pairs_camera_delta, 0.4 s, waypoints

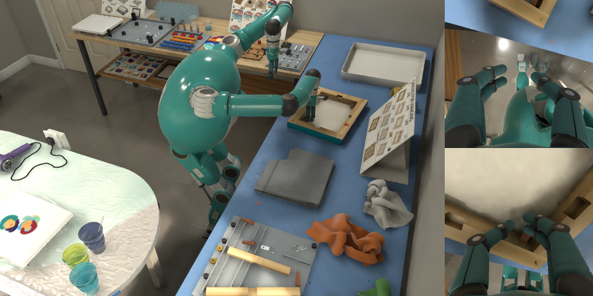R 432 -154 1917, 7 74 66, -2 67 -75, 13, tips 0 -16 145, 12 14 147, -12 15 147. L 239 -355 1829, 7 74 67, -24 67 -71, 40, tips 0 29 146, 12 -28 147, -12 -28 147. Base. Camera 2027, -7 -74 -67

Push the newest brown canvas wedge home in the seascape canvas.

R: position x=+1 y=-5 z=-2 rotation rx=+0.0 ry=-0.1 rz=+0.0 grip=+10 thumb thumb_x=+0 thumb_y=-6 thumb_z=+0 index index_x=+0 index_y=+6 index_z=+0 middle middle_x=+0 middle_y=+7 middle_z=-1 | L: position x=+0 y=+0 z=+0 grip=+1 thumb thumb_x=+0 thumb_y=+0 thumb_z=+0 index index_x=+0 index_y=+0 index_z=+0 middle middle_x=+0 middle_y=+0 middle_z=+0 | base forward=+0 left=+0 turn_left=+0.0
